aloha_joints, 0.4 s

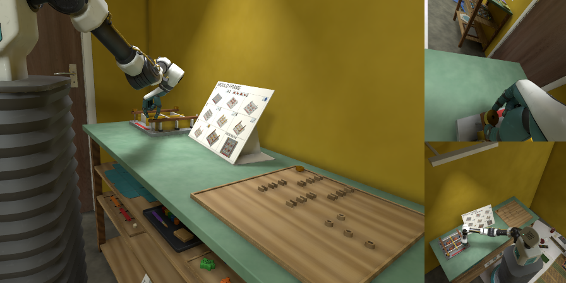R joints 38 33 59 63 -94 -80, 510 -405 876, 0 0 -100, 37 93 0, 13, tips 15 27 124, 15 67 125, 7 43 74, -10 40 66, -21 39 60. Torso joints 395. Base. Camera -813 -346 1126, 93 -25 -27, -25 -97 5
[0.655, 0.568, 1.033, 1.096, -1.649, -1.395, 0.14, 0.015, 0.027, 0.124, 0.015, 0.067, 0.125, 0.007, 0.043, 0.074, -0.010, 0.040, 0.066, -0.021, 0.039, 0.060, 0.395, 0.000, 0.000, 0.000]

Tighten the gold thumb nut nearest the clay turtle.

[0.384, 0.629, 1.404, 1.040, -1.331, -0.762, 0.00, 0.017, 0.049, 0.117, 0.019, 0.044, 0.117, 0.007, 0.043, 0.071, -0.010, 0.040, 0.064, -0.021, 0.039, 0.058, 0.395, 0.000, 0.000, 0.000]
